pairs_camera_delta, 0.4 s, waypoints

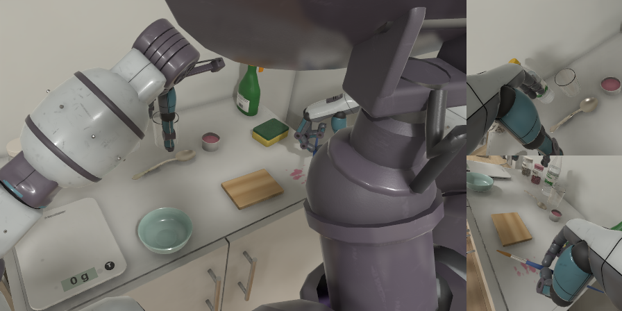R 208 -11 946, -14 87 47, -95 -25 19, 0, tips 24 45 133, 27 67 136, 9 56 79. L -170 -64 809, -8 77 64, 54 57 -62, 111, tips 22 8 153, 30 -123 155, 6 -124 154. Camera 639, 8 -77 -64

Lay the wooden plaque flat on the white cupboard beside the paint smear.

R: position x=-5 y=-42 z=+21 rotation rx=+0.7 ry=-6.5 rz=-4.8 thumb thumb_x=+0 thumb_y=+6 thumb_z=-2 index index_x=+1 index_y=-6 index_z=-3 middle middle_x=+0 middle_y=+0 middle_z=+0 | L: position x=+53 y=+22 z=+13 rotation rx=+0.0 ry=+0.4 rz=+0.4 grip=-10 thumb thumb_x=+0 thumb_y=-5 thumb_z=+1 index index_x=+0 index_y=+2 index_z=+0 middle middle_x=+0 middle_y=+3 middle_z=+0
